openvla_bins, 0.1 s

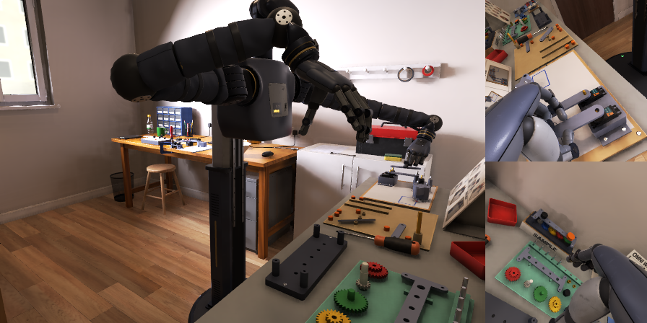R 171 -57 576, 0 97 23, 81 13 -57, 96, tips 15 -12 123, 21 106 124, 4 106 125, -13 107 122, -28 104 102. L 685 30 1264, -19 92 34, 62 -16 77, 6, tips 18 -32 106, 18 -61 108, 6 -44 63, -10 -42 56, -22 -42 51. Base. Camera 388, 0 -97 -22

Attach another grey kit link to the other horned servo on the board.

128 128 128 128 128 128 255 128 128 128 128 128 128 128 128 128 128 128 128 128 128 128 127 129 128 131 129 133 0 128 128 128 128 128 128 128 128 128 128 128 128 128 128 128 128 128 128
